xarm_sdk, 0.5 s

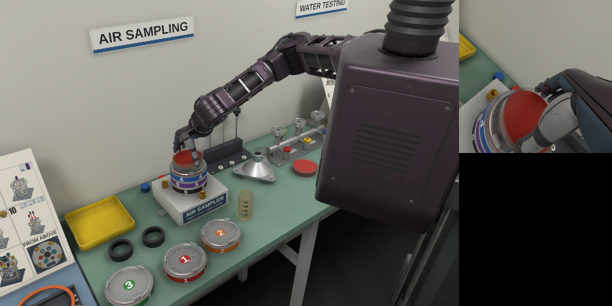R 532 -191 949, 3 0 -100, 94 -34 2, 81, tips 13 -9 104, 17 86 105, 3 85 105, -10 82 102, -23 80 90. Base. Camera 47 478 1487, 39 -75 -54, -88 -47 1
arm.set_servo_cartesian([532.2, -190.6, 948.7, 178.6, -0.3, 70.0])
arm.set_gripper_position(850)
arm.move_thumb(13.3, -9.4, 103.5)
arm.move_index(17.4, 86.1, 105.2)
arm.move_middle(3.2, 85.3, 105.3)
arm.move_ring(-10.3, 82.4, 102.0)
arm.move_little(-22.7, 79.7, 89.9)
base.move(0.0, 0.0, 0.0)

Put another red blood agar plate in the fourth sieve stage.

arm.set_servo_cartesian([533.9, -192.6, 927.3, 177.7, -3.9, 70.0])
arm.set_gripper_position(717)
arm.move_thumb(11.3, 3.6, 106.5)
arm.move_index(16.3, 81.1, 106.2)
arm.move_middle(3.4, 79.4, 105.0)
arm.move_ring(-10.0, 80.3, 102.4)
arm.move_little(-23.7, 81.5, 89.6)
